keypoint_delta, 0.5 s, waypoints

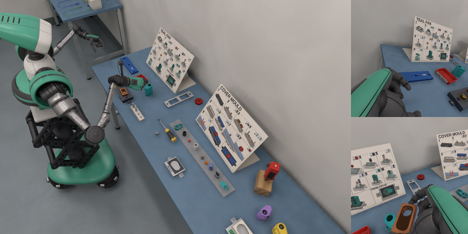R -206 1055 1148, 9 74 66, 99 -1 -12, 42, tips 15 6 125, 16 82 126, 7 45 62, -10 42 56, -22 41 51. L -568 1109 1571, 37 58 -73, -89 -1 -46, 30, tips 15 -16 125, 16 -78 125, 6 -44 74, -10 -40 66, -22 -39 60. Base. Camera 1237, 1 77 63, 100 -1 0

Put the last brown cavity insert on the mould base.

R499498545427500455387500513t502518499i501482498m500500500r500500500l501499501 L500500500496499498504499502t500500500i500500500m500500500r500500501l501500500
